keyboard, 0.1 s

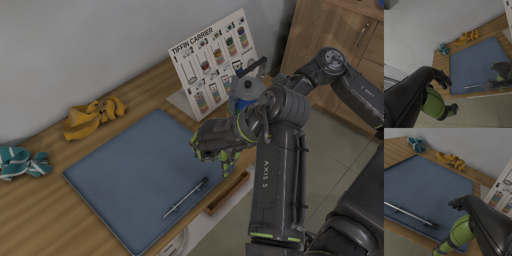R 50 801 564, -20 96 -21, -71 1 70, 96, tips 15 -12 123, 21 106 124, 4 106 125, -13 107 122, -28 104 102. L 48 541 401, 1 100 0, 92 -1 -40, 42, tips 15 -18 124, 24 -75 125, 6 -75 125, -10 -40 66, -22 -39 59. Base. Camera 900, -1 75 67, 100 1 0

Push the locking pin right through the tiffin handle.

R> a6 f6 s3 k1 j1
